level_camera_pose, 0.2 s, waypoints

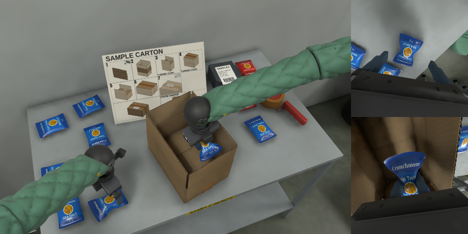R 109 917 580, 15 98 9, 84 -18 50, 30. L -210 1001 444, -1 100 0, 67 1 -74, 108. Base. Camera 1110, 1 80 60, 100 -2 0
R527729395515598509584482550030 L448750361499600500567501426108 B500500500

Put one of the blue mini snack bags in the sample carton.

R528739395515598509584482550029 L445755359500600501561501421108
